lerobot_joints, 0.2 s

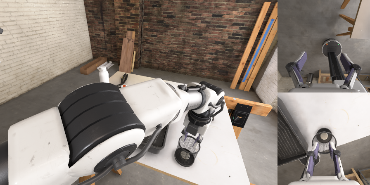R joints 114 40 38 -15 -67 -12, 625 -664 118, 8 -3 -100, -34 -94 0, 32. L joints 153 0 90 0 -63 0, 564 246 305, 0 0 -100, 0 -100 0, 96. Torso joints 755. Camera 250 -576 545, 79 27 -55, 34 -94 3
{"right_j1.pos": 114.4, "right_j2.pos": 39.6, "right_j3.pos": 38.0, "right_j4.pos": -14.8, "right_j5.pos": -67.0, "right_j6.pos": -12.3, "right_grip.pos": 33, "left_j1.pos": 153.3, "left_j2.pos": 0.1, "left_j3.pos": 90.2, "left_j4.pos": -0.1, "left_j5.pos": -63.1, "left_j6.pos": 0.0, "left_grip.pos": 100, "t1.pos": 755.0}

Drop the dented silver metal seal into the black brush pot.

{"right_j1.pos": 121.1, "right_j2.pos": 37.7, "right_j3.pos": 44.5, "right_j4.pos": -18.6, "right_j5.pos": -67.2, "right_j6.pos": -7.7, "right_grip.pos": 36, "left_j1.pos": 153.2, "left_j2.pos": 0.2, "left_j3.pos": 90.0, "left_j4.pos": -0.1, "left_j5.pos": -63.1, "left_j6.pos": 0.0, "left_grip.pos": 100, "t1.pos": 754.9}
